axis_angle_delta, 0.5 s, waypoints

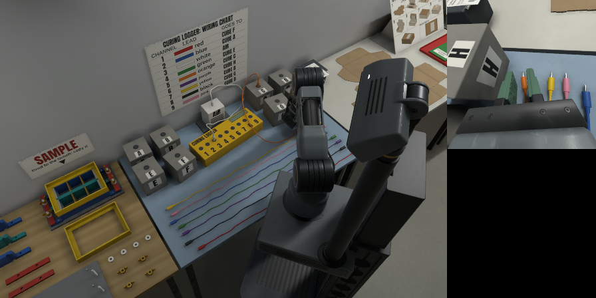R 135 -536 44, -32 -81 -50, -93 36 0, 21. Base. Camera 79 667 1242, 24 -57 -78, -94 -34 -4

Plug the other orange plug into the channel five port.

position: 0.0 0.0 -2.1; rotation: 0.00 0.01 1.00 0.5
base: 0.0 0.0 0.0
